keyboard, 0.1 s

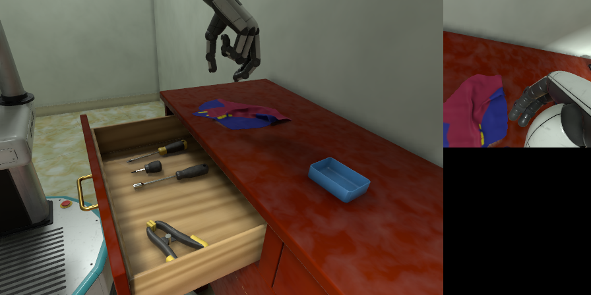R 22 197 710, -17 99 4, 96 17 -21, 46, tips 21 33 177, 33 100 178, 9 100 178, -14 57 94, -30 56 85. Camera 1111, 3 52 85, 100 -5 0

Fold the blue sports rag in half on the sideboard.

> d1 f4 w4 e2 x12 thumb 0 6 0 index 0 -6 0 middle 0 -5 0 ring 1 0 1
